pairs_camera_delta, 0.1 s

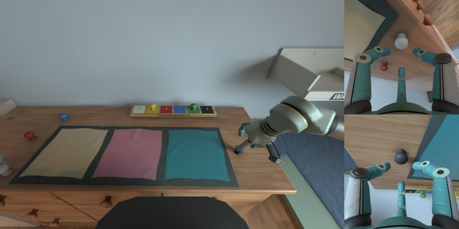R 295 113 543, -4 48 88, -91 -38 17, 54, tips 0 -35 146, 30 17 147, -30 17 146. L -654 172 474, -22 53 82, -37 74 -57, 53, tips 0 35 147, 30 -17 147, -30 -17 146. Base. Head 0 41. Camera 1402, 0 -75 -66

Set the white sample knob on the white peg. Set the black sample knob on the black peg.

R: position x=+0 y=+5 z=+5 grip=+1 thumb thumb_x=+0 thumb_y=+1 thumb_z=+0 index index_x=+0 index_y=+0 index_z=+0 middle middle_x=+1 middle_y=+0 middle_z=+0 | L: position x=-1 y=+5 z=+6 grip=+1 thumb thumb_x=+0 thumb_y=+0 thumb_z=+0 index index_x=+0 index_y=+0 index_z=+0 middle middle_x=+0 middle_y=+0 middle_z=+0 | base forward=+0 left=+0 turn_left=+0.0
